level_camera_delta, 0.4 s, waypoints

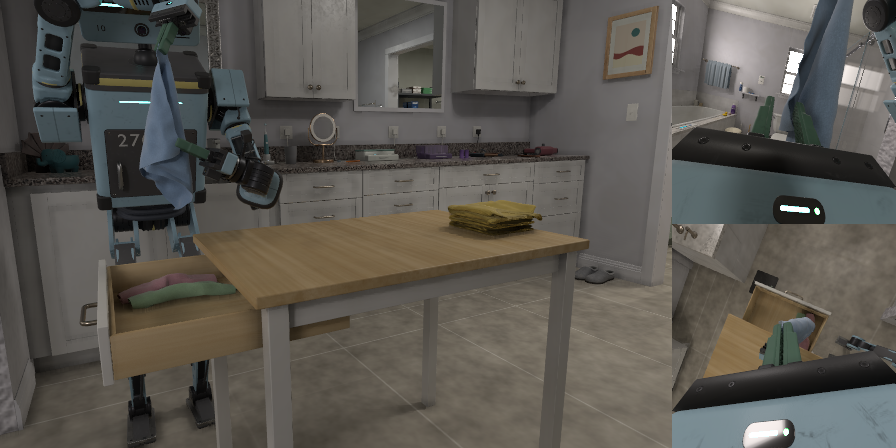R -388 -209 1068, -21 85 -49, -89 4 45, 2. L -355 3 1040, -75 -43 -50, -55 -2 84, 27. Base. Camera 1017, 0 18 98, 100 1 0

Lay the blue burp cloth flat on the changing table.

R500500500500500500498 L498502502 B500500500
